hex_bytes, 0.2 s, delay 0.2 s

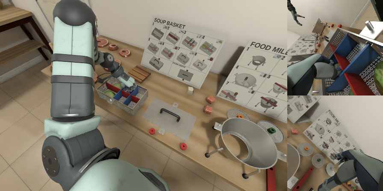R 501 289 104, 0 100 0, 61 0 79, 81, tips 13 -10 103, 18 89 104, 3 89 105, -11 90 102. L -78 514 431, 6 99 12, -90 0 44, 0, tips 34 -42 97, 17 -32 57, 4 -32 58, -9 -41 98. Base. Head 38 52. Camera 547, 0 79 61, 100 0 0

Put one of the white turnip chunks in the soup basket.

7FF7FB7FE800800800000800800800800800800800800800800800800800800800800800800FFF800800800800800800800800800800800800800800800800800
